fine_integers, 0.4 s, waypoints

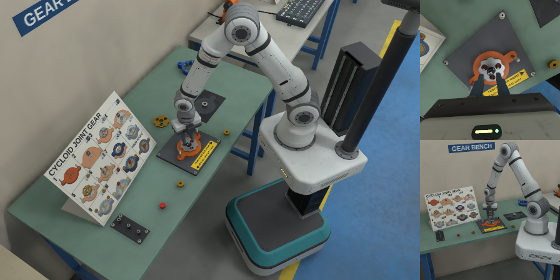R 434 -208 76, 0 0 -100, -100 -7 0, 27. Base. Camera 728 656 1199, -26 -57 -78, -91 42 0
43398,-20751,7644,-22971,21390,18,2661,0,0,0

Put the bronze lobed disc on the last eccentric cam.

46043,-30839,10818,-23531,20811,-20,6661,4,0,-1
